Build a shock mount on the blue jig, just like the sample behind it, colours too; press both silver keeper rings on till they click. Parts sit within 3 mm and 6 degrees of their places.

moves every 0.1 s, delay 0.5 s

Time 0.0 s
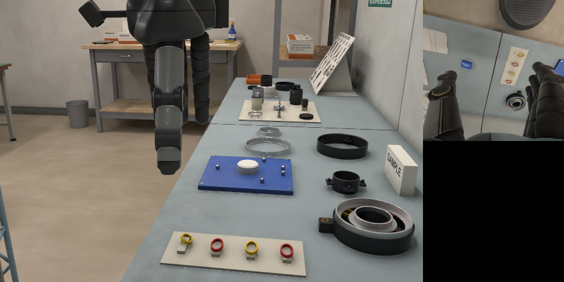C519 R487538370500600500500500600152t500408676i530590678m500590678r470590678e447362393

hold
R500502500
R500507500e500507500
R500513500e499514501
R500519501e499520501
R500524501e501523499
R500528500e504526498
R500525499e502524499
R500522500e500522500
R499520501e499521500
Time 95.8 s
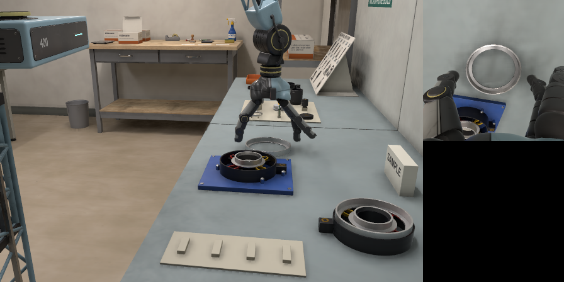C519 R540594533500600500600500501150t500413676i530623659m500586678r470621660e489424510

Rt500509499m500492499
Rt500508500i500504496m500500499
R500500500t500501501i500503497m500495502r500503497
Rt500504502i500499501m500484503r500499500
Rt500509503i500496504m500474504r500496503
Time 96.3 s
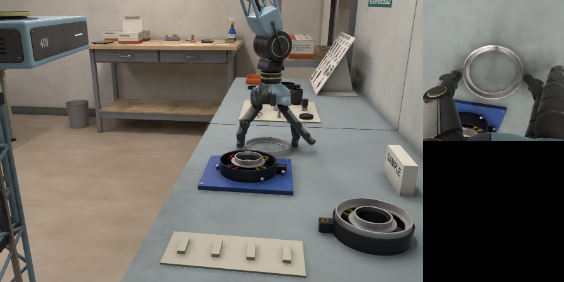C519 R540597533500600500600500500134t500419676i530621661m500577679r470620661e490426510

Rt500511503i500493505m500478503r500494504
Rt500516502i500492506m500478501r500495503
R500494499i500492505r500498502
R500482499i500492505r500501500
R497470493i500493504r500502499
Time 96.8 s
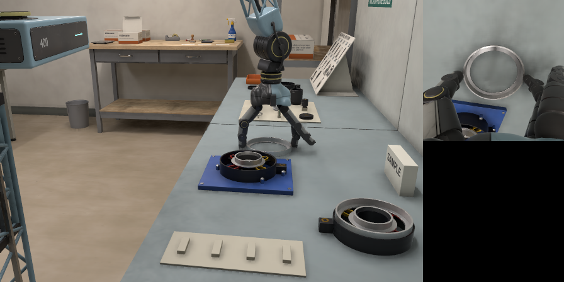C519 R540598533500600500600500500128t500421677i530618663m500573679r470615665e490426510

R492464481i500492504m500477502
R487468467
R483478457i500493503
R481487450i500493503
R480491447
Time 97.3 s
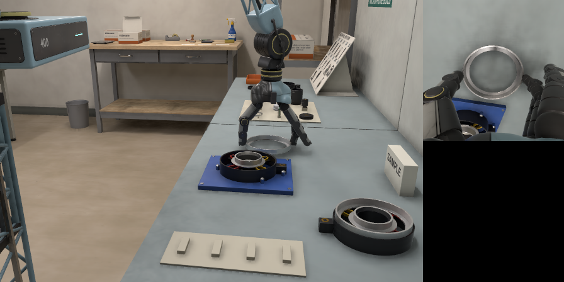C519 R540593533500600500600500500128t500423677i530607670m500573679r470609670e488420509

R479494447
R480496448
R482501452
R484508457
R487513468
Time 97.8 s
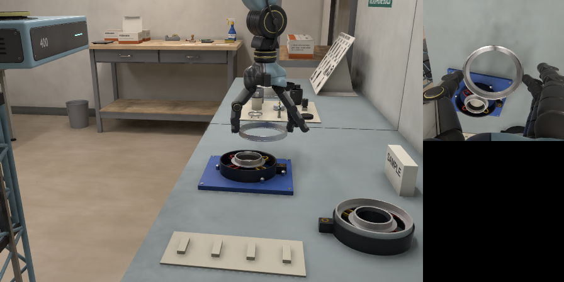C519 R532580512501600501600499500128t500422676i530596675m500573679r470608670e484405493

R493514484499500501500
R498511496
R500506500
R500502500
hold
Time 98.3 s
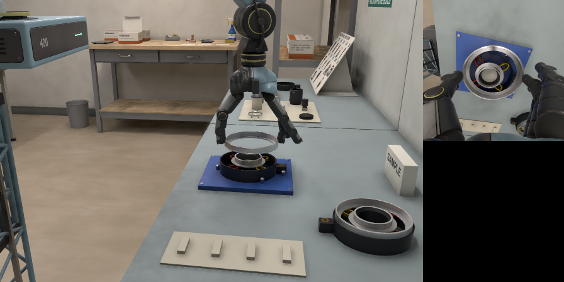C519 R522581486500600501600500500128t500422676i530595676m500573679r470608670e486402477

R500500500
hold
hold
R500500500
R501502501
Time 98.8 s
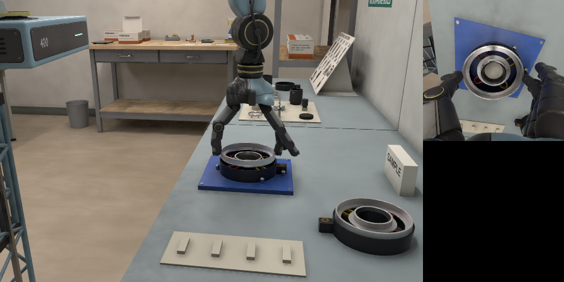C519 R521585484500600500600500500128t500422676i530594676m500573679r470608670e488405478

R501503501
R500503501
R500503500
R500503500
R500503500
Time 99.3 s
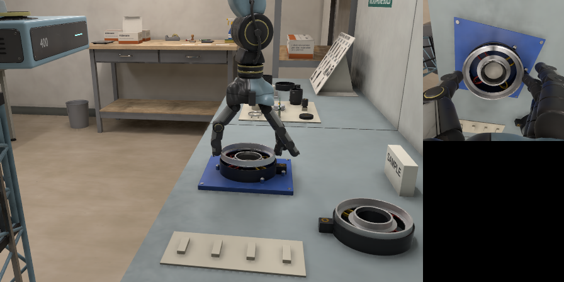C519 R521585484500600500600500500128t500422676i530594676m500573679r470608670e489405478

R500503500
R500503500
R500503500
R500504500
R500505500
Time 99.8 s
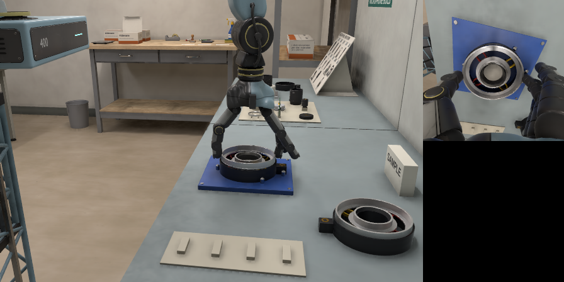C519 R521587484500600500600500500128t500422676i530594676m500573679r470608670e490407478

R500500500
hold
hold
hold
hold
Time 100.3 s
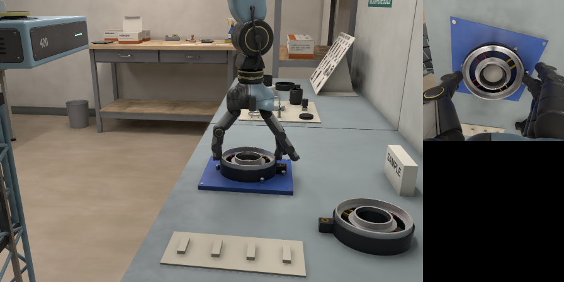C519 R521589485500600500600500500128t500422676i530594676m500573678r470608670e490408479

hold
Rt500514502m500479502r500499500
Rt500507501m500490501
R500501500500500500500t500499500m500500501r500501500
Rm500501500r500501500
hold
Rt500499500m500500501
